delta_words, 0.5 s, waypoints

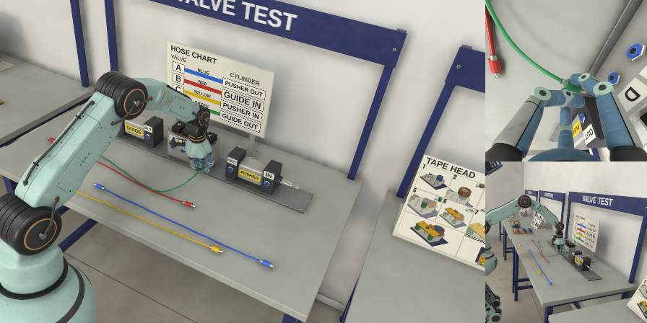R -56 961 1205, 9 99 10, 60 -14 79, 18, tips 0 20 121, 14 8 149, -13 7 148. Base. Camera 1032, 6 60 80, 99 -11 0

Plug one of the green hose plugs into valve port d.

R left 18 away 27 tipnear 1 ccw 12 tipleft 1 close 15i496499499m504499499 B500500500
